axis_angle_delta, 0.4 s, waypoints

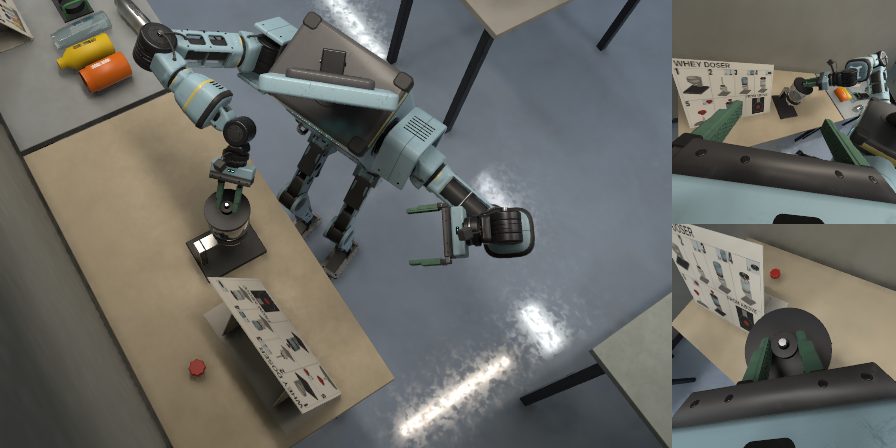R 473 -49 277, 63 28 -72, 41 -91 0, 35. L 335 414 507, 49 -75 -45, -75 -63 22, 110. Base. Camera 978 522 1836, -38 -18 -91, -60 79 9

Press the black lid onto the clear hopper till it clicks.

right position: 0.0 0.1 -0.5; gripper: 2.2
left position: 0.0 0.0 0.0
base: 0.0 0.0 0.0
